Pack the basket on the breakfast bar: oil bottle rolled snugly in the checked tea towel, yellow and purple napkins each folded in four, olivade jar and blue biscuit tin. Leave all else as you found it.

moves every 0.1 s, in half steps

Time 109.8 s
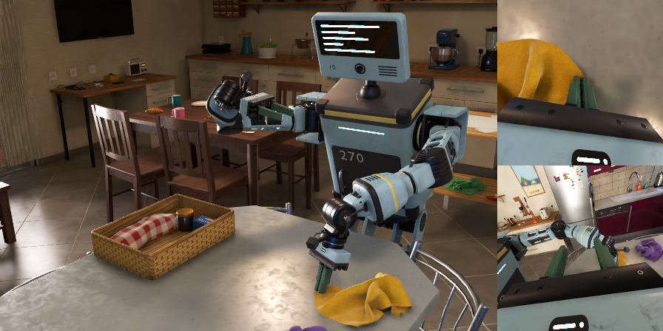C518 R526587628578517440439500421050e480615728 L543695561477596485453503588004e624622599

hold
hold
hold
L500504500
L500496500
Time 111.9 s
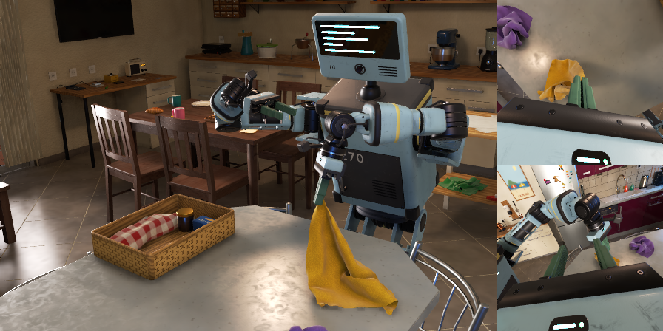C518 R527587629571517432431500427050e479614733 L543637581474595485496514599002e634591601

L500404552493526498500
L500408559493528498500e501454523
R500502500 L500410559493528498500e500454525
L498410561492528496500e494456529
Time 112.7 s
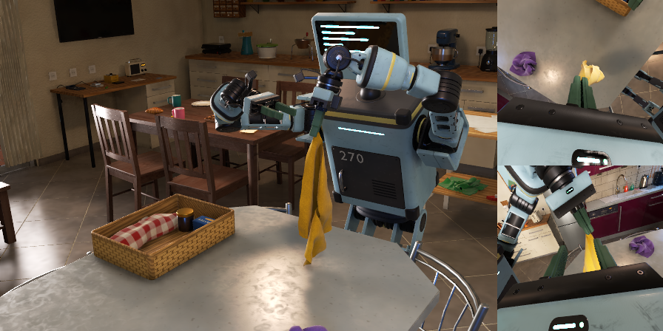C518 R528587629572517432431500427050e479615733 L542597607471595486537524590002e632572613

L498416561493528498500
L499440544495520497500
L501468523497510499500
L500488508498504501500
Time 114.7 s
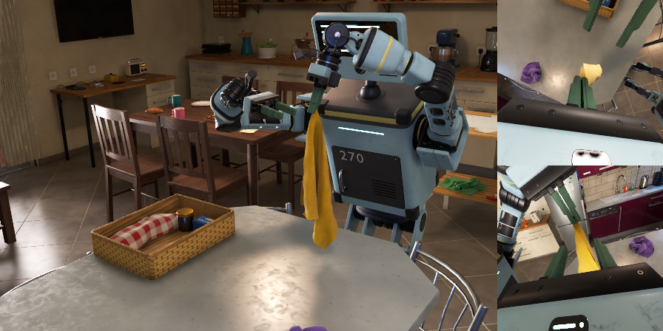C518 R528587629571517432431500427050e479614733 L542586615470595487548527583002e629566620

hold
hold
hold
hold
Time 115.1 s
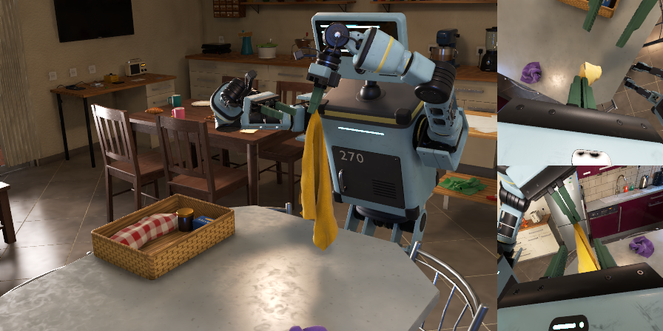C518 R528587629571517432431500427050e479614733 L542586615470594487548527583002e629566620

hold
hold
hold
hold
hold
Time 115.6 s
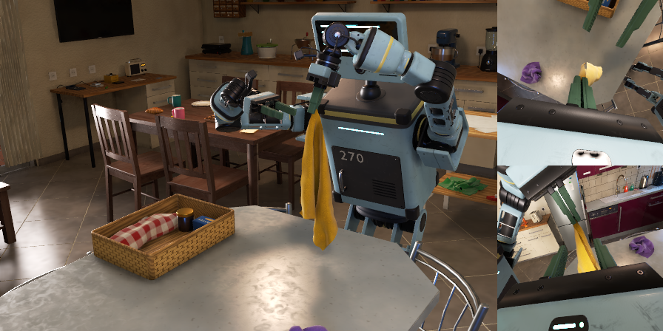C518 R528587629571517432431500427050e479614733 L542586615470595487548527583002e629566620

hold
hold
hold
hold
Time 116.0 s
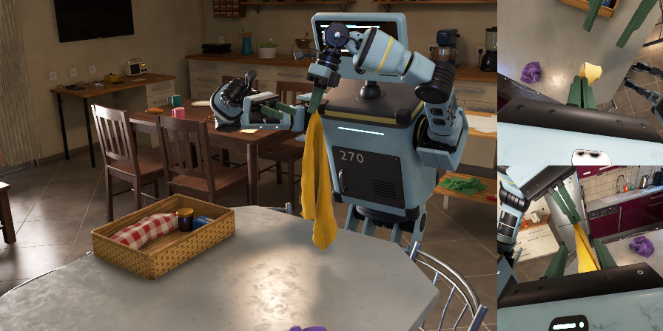C518 R528587629571517432431500427050e479614733 L542586615470595487548527583002e629566620

hold
hold
hold
hold
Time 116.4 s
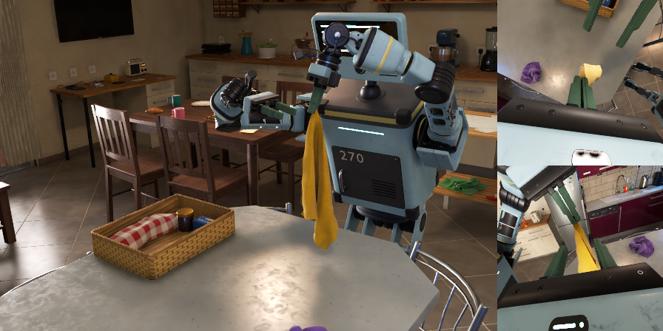C518 R528587629571517432431500427050e479614733 L542586615470595487548527583002e629566620

hold
hold
hold
hold
R528502470497500499492
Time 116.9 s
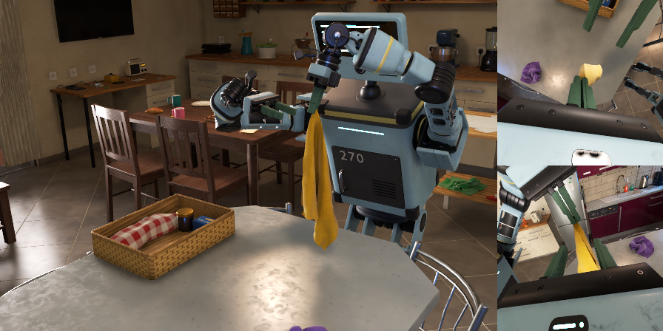C518 R528587629571517432431500427050e479614733 L542586615470595487548527583002e629566620

R555506443495500497490e515496447
R562508438497500497500e518494444
R551504450e517494455
R542502462e517492459
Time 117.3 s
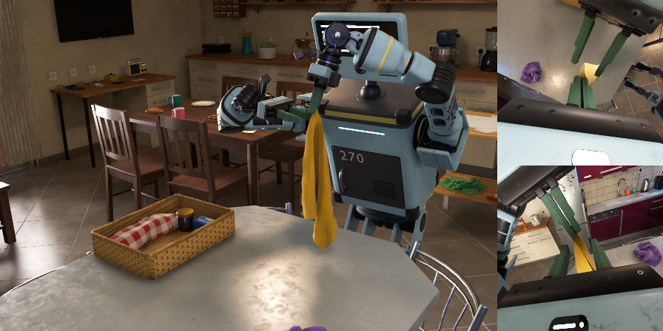C518 R539588617572514432431500427040e482613722 L542586615470594487548527583002e629566620

R534502468499500498489e514492466
R519502481
R503502495498502501488 L500498500
hold
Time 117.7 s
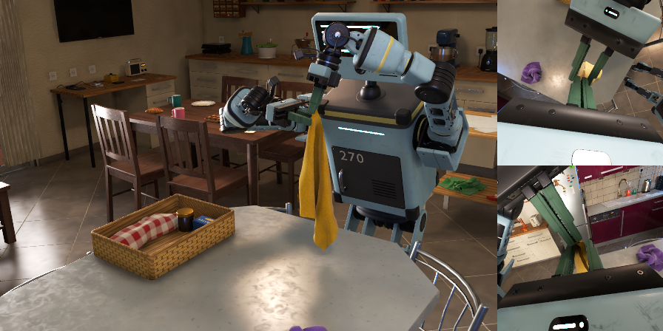C518 R544588613572514432431500428017e484612718 L542586615470594487548527583002e629566620

R497504503500500500491
R499504503
R497508503
R497534505503500503497
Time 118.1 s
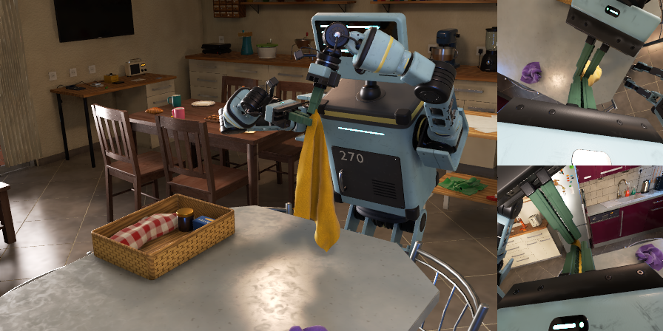C518 R543589614572514432431500428006e484613719 L542586615470595487548527583002e629566620

R495562506506500505500
R495582504506500506506
R495590504506500506500e493530513
R494594506509500508500e493528517
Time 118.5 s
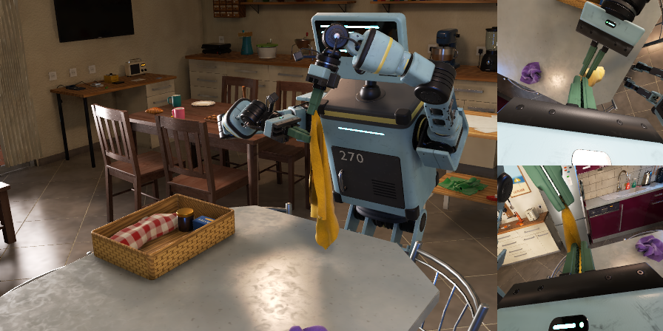C518 R542604614571519432431500428006e482620721 L542586615470594487548527583002e629566620

R493578511506500506500e493526519
R491580511506498506500e495530516
R489580512506498505500e495530518
R489580512506500505500
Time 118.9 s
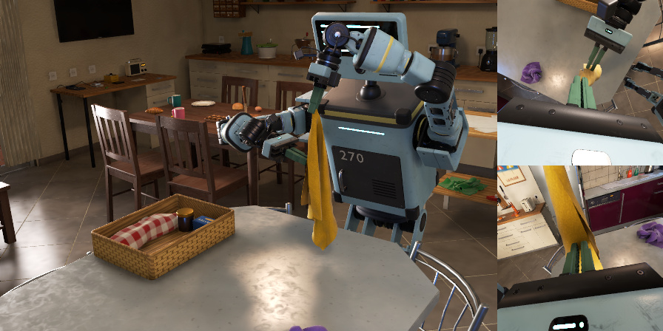C518 R540621617570524433431500427006e481626725 L542586615470594487548527583002e629566620

R487578512506500505500
R487578512506500505500
R489574512504500505500
R492554509504500505500
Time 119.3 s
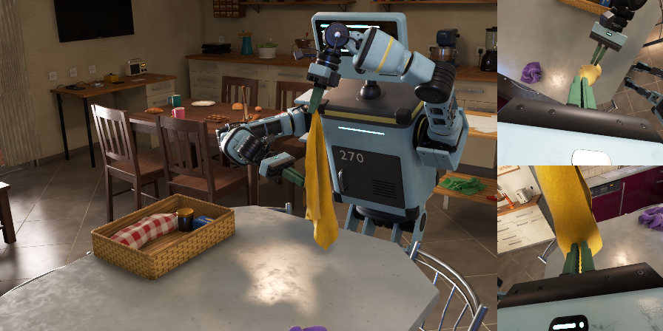C518 R537638619569529434431500427006e480634729 L542586615470594487548527583002e629566620

R495530504
R498512501
hold
hold
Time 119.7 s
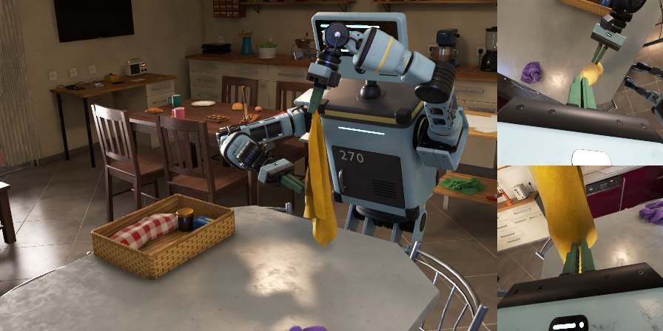C518 R537642620569531434431500428006e481635730 L542586615470594487548527583002e629566620

hold
hold
hold
hold
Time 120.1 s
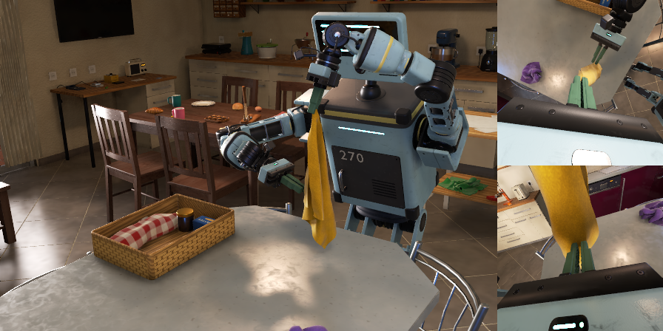C518 R537642620569531434431500428006e480635730 L542586615470594487548527583002e629566620

hold
hold
hold
hold
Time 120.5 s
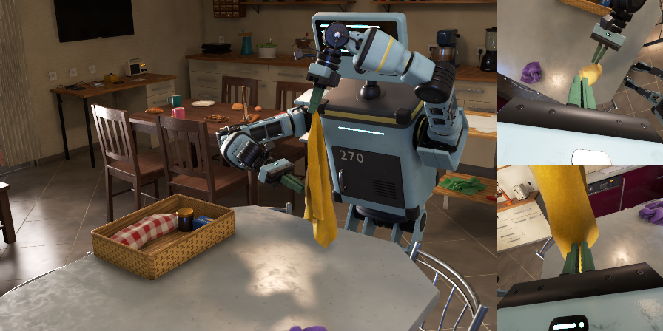C518 R537642620569531434431500428006e481635730 L542586615470595487548527583002e629566620

hold
hold
hold
hold
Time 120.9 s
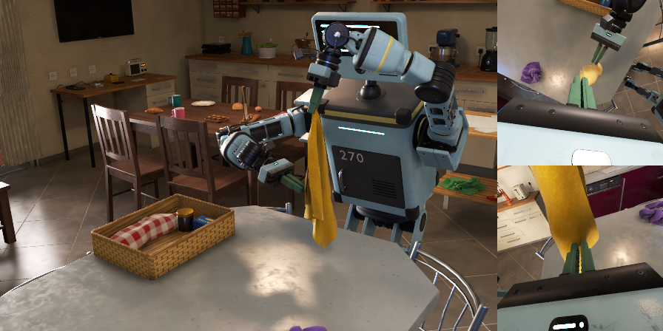C518 R537642620569531434431500428006e480635730 L542586615470595487548527583002e629566620

hold
hold
hold
hold
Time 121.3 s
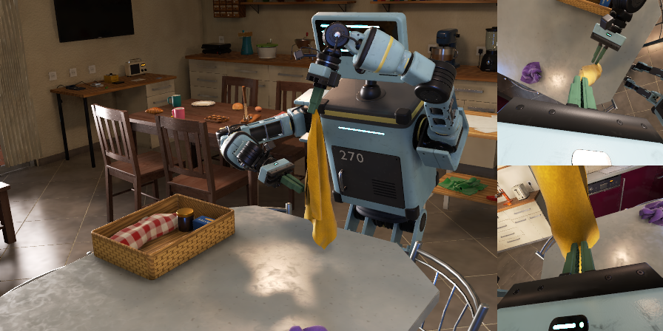C518 R537642620569531434431500428006e480635730 L542586615470594487548527583002e629566620

hold
hold
hold
hold
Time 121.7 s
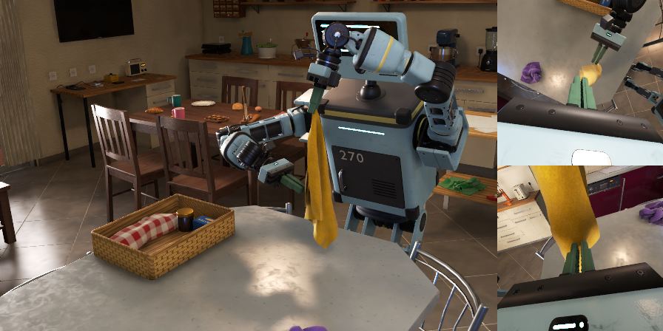C518 R537642620569531434431500428006e481635730 L542586615470594487548527583002e629566620

hold
hold
hold
hold
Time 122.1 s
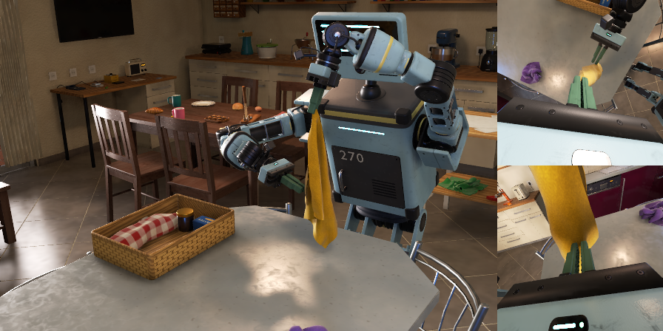C518 R537642620569531434431500428006e481635730 L542586615470594487548527583002e629566620

hold
R469504520500490500510e497506516
R439510538500480500519e497516524 L500500500499504498500
R435512533500472500500e501518504 L498500501495520497500
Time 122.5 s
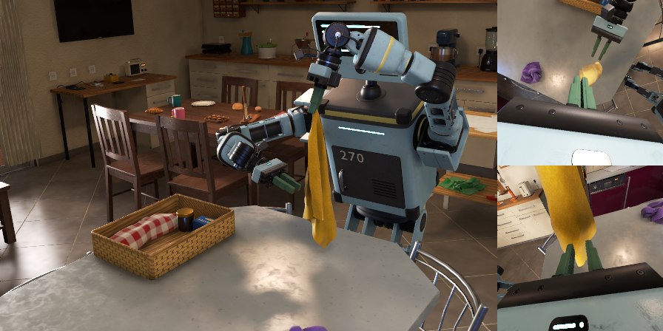C518 R530643624573531439436500423025e480637733 L542586615470595487549527583002e629566620

R447512517500468500508 L498500501488536495500
R460512500502464499500 L501502497486544494500
R469508489500464500507 L502498499486546494500e500500500
R474510485500464500500 L501500497486546494500
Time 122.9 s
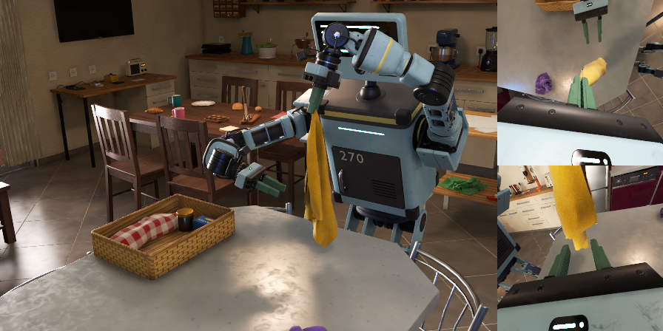C518 R521645625586531460458500409040e483639723 L542586615470595487573531561002e628567619

R476508484500468500500 L500498500484546495500
R486504490500480500500 L500500500486544494500
L500500500486544494500
L501500502486546494500
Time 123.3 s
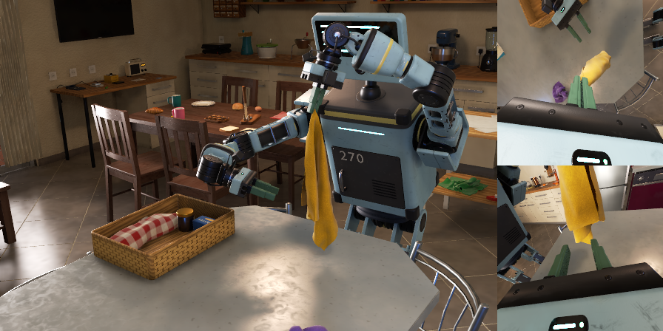C518 R517646623592530474472500404040e488637711 L542586615470595487590532530002e628569618

L499500503486546494500e500500500
L500500500486544494500
L500500500484544495500
L500502500483546493500
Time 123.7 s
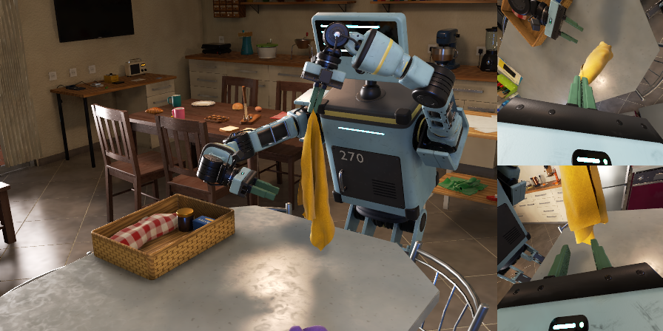C518 R517646623591531473472500404040e488637711 L542586615470594487595529494002e627569618

L500500500486544494500
L500498500491530497500
L500500500495516497500
L500500500497508499500
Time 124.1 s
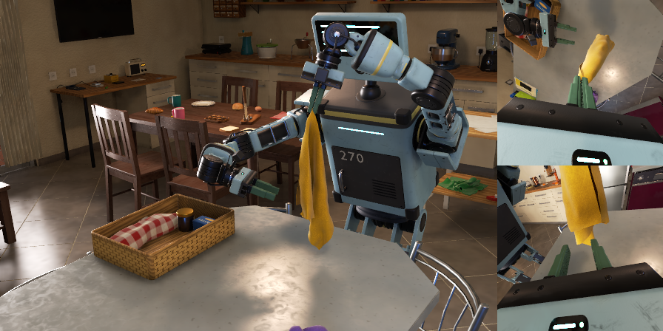C518 R517646623591531473472500404040e488637711 L542586615470595487592525469002e627570617

hold
hold
hold
hold
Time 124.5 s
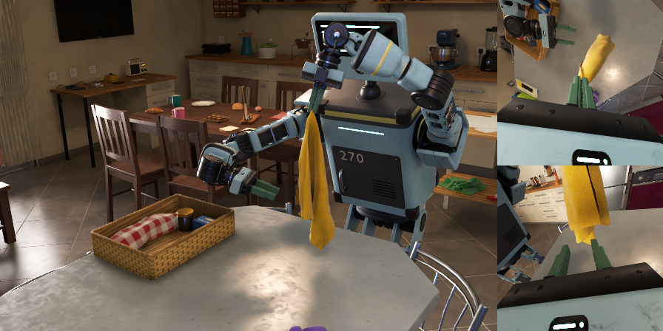C518 R517646623591531473472500404040e488637711 L542586615470595487592524468002e627570617

hold
hold
hold
hold
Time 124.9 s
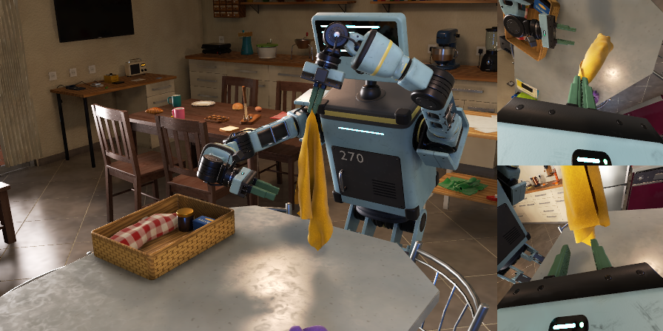C518 R517646623591531473472500404040e488637711 L542586615470595487592524468002e627570617

hold
hold
hold
hold
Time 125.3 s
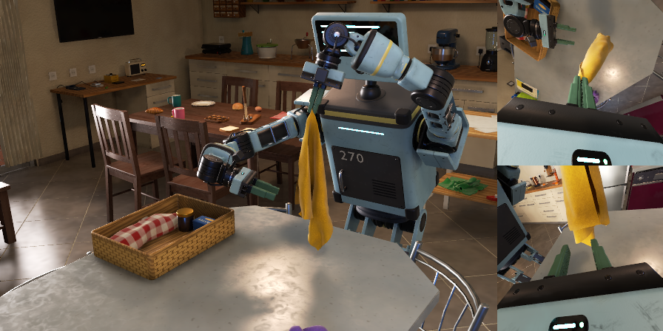C518 R517646623591531473472500404040e488637711 L542586615470595487592524468002e627570617

hold
hold
hold
hold
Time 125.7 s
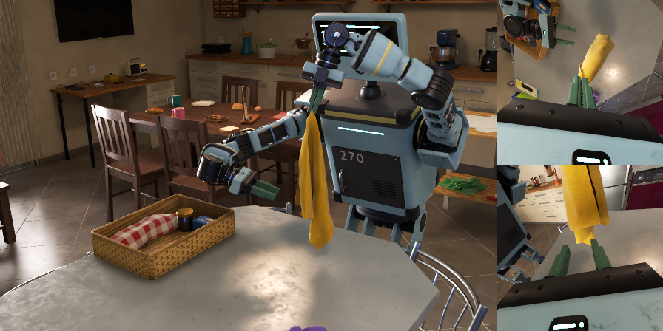C518 R517646623591531473472500404040e488637711 L542586615470595487592524468002e627570617

hold
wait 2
R507494508500492500505 L505498509500512500500
R514488517500484500504 L510498518500522500500e513498494
R517486520500482500500 L514498519500524500500
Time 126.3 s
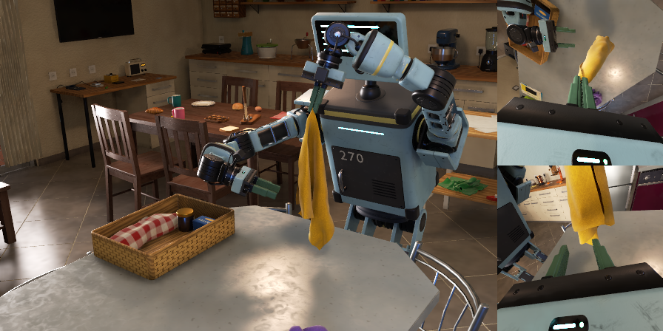C518 R519645625593531479478499403044e489636710 L543585617469595489589524461002e628570617

R515488520502482499500 L513496521500526500500
R515488520502482499500 L511498522500526500500
R514488519500482500500 L510496520500526500500
R508492512500488500500 L512496519500526500500
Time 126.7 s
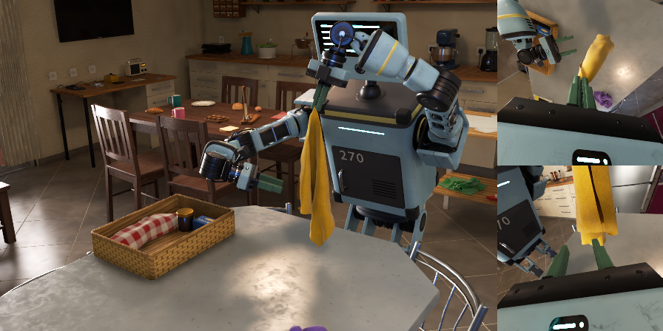C518 R522643629595531491491500400044e490635708 L546585621468595495580524445002e630571615

R501496504500496500505 L513496521500526500500
L513498521500524500500
R500500500500500500497 L513498521500524500500
L512498519500526500500e505500496
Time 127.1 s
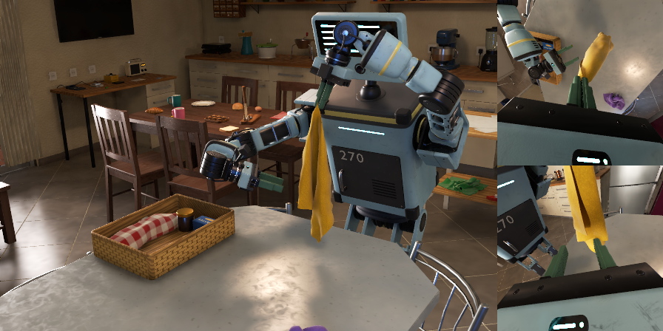C518 R522642629595531493493500400046e491635707 L548584626467594501568524431002e631573613

L512496519500524500500e506498498
L508496512500514500500
hold
L498502501
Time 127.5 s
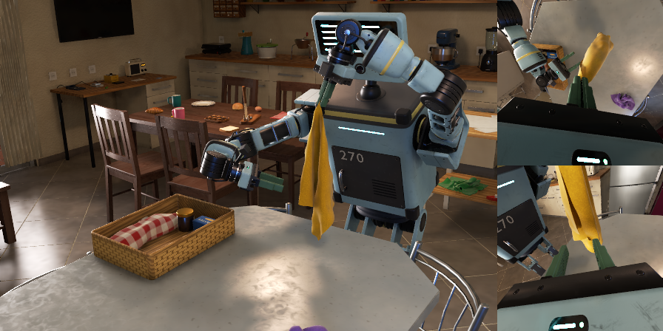C518 R522642629595531493493500400046e491635707 L550583628468595505559524423002e632572612

hold
L500500500
hold
hold
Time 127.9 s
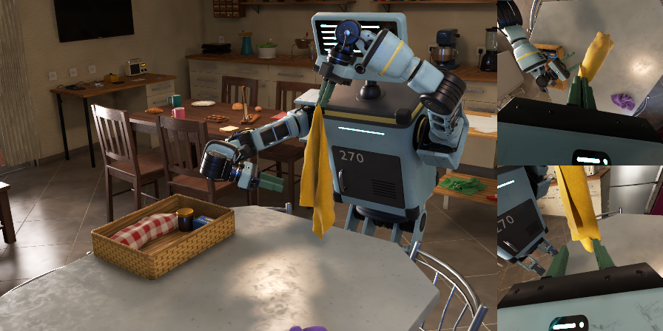C518 R522642629595531493493500400046e491635707 L550584628468595505560524423002e632573612

hold
hold
hold
hold
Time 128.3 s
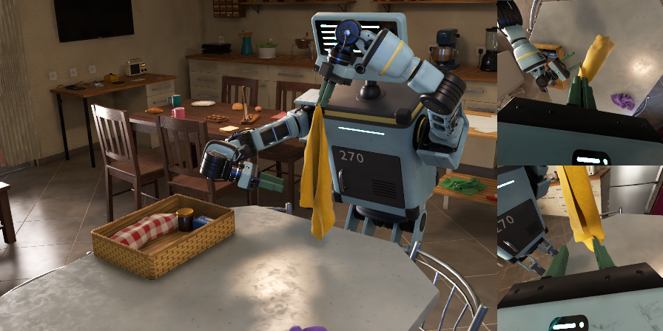C518 R522642629595531493493500400046e491635707 L550584628468595505560524424002e632573612

hold
hold
hold
hold
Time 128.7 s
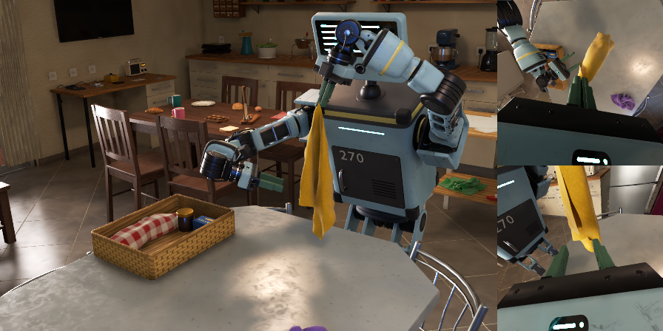C518 R522642629595531493493500400046e491635707 L550584628468595505560524424002e632573613

hold
hold
hold
hold
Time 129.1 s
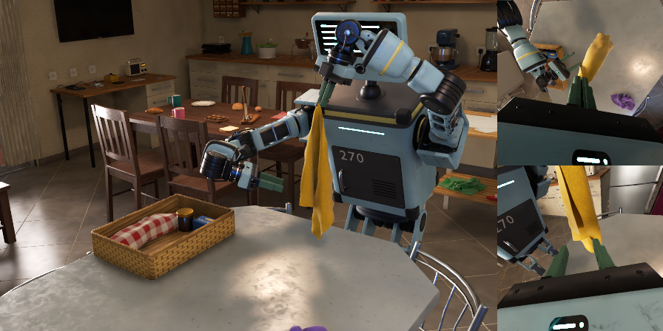C518 R522642629595531493493500400046e491635707 L550584628468595505560524424002e632573613

hold
hold
hold
hold
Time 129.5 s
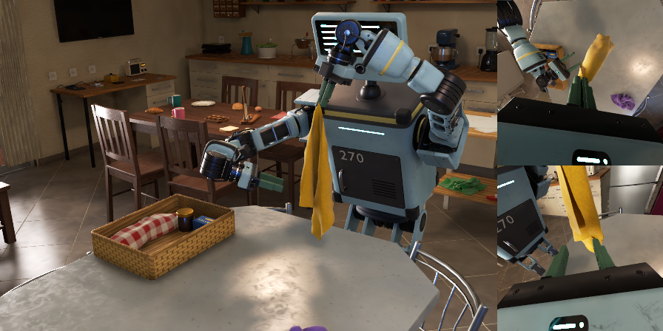C518 R522642629595531493493500400046e491635707 L550584628468595505560524424002e632573612

hold
hold
hold
R535496499500494500488
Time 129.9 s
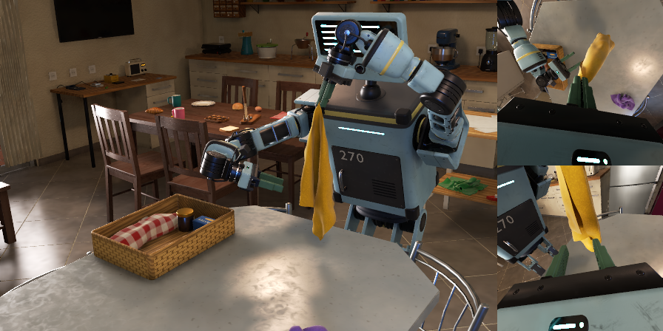C518 R522642629595531493493500400046e491635707 L550584628468595505560524424002e632573612

R569492499500488500485e507498489
R571496499500490500500
R554504500500494500500
R544512501
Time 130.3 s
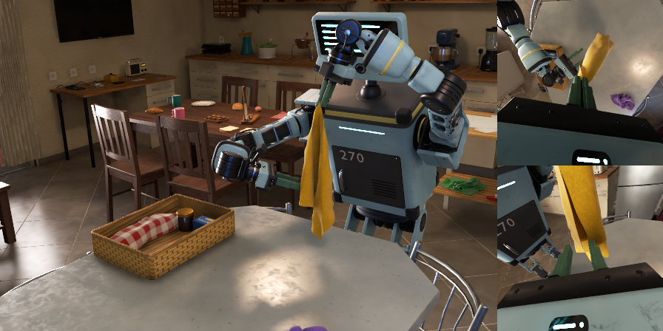C518 R536642629595531500500500400031e492635705 L550584628468594505560524424002e632572612

R536510501
R521506502
hold
R500500500500500500503
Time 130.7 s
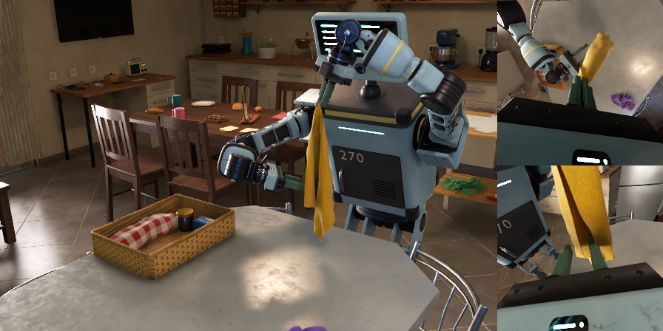C518 R541643629595531500500500400031e492637706 L550584628468595505560524424002e632572613

R500502500500500500469
hold
R500500500
hold
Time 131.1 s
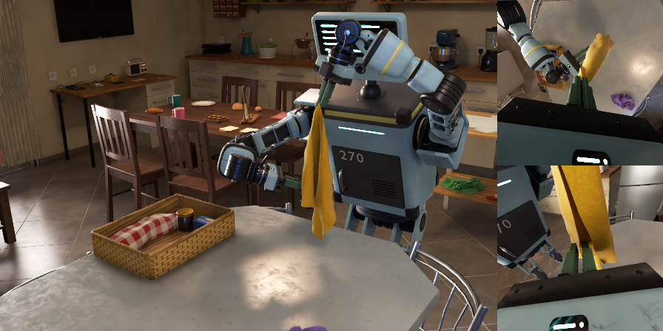C518 R541643629595531500500500400002e492637706 L550584628468595505560524424002e632572612

hold
hold
hold
hold
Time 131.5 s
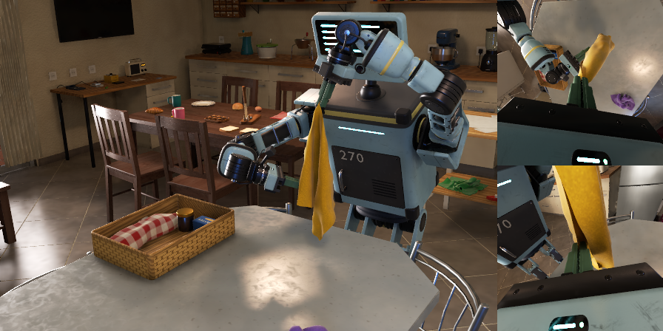C518 R541643629595531500500500400002e492637706 L550584628468595505560524424002e632572612

hold
hold
hold
hold
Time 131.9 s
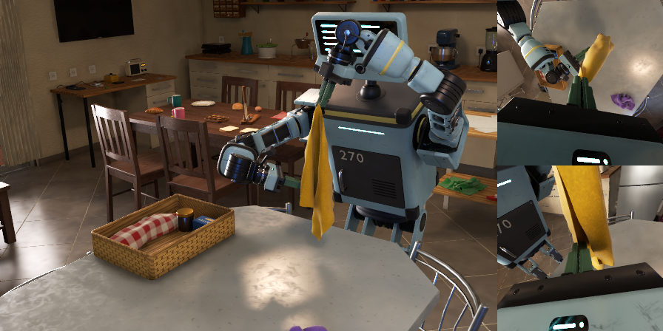C518 R541643629595531500500500400002e492637706 L550584628468595505560524424002e632572612

hold
R498496501499502503500 L502502499503498501500
R490482509499512517500 L512512492515480502500
R480466517500524534500 L524524482530462503500
